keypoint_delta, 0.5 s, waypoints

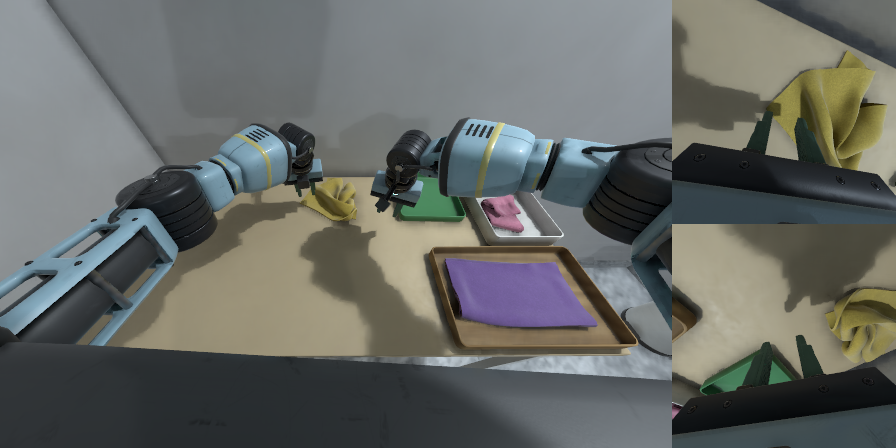R 145 467 420, 0 98 17, -94 -6 34, 34. L -95 502 532, 0 98 21, 99 -3 14, 32. Base. Head 3 52. Camera 563, 0 78 62, 100 0 0

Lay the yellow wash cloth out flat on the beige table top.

R500500500 L511545499484498521485494513 B500500500
